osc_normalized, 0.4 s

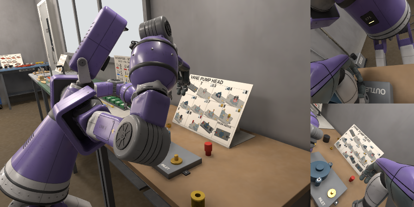R 332 -300 322, 0 0 -100, 91 42 0, 52, tips 15 13 124, 23 80 125, 6 81 125, -10 40 66. L 275 13 21, -2 -2 -100, 75 66 -3, 3, tips 17 -33 107, 18 -59 108, 6 -43 74, -10 -40 66. Base. Camera -54 -909 517, 43 85 -30, 88 -47 -7

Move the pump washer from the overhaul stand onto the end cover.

[0.000, 0.000, 0.000, 0.000, 0.000, 0.000, -0.10, 0.000, 0.000, 0.000, 0.000, 0.000, 0.000, 0.000, 0.000, 0.000, 0.000, 0.000, 0.000, 0.004, -0.002, 0.048, 0.000, 0.000, 0.000, 1.00, 0.000, -0.022, -0.009, 0.005, 0.029, -0.008, 0.000, 0.000, -0.020, 0.000, 0.000, -0.024, 0.000, 0.000, 0.000]
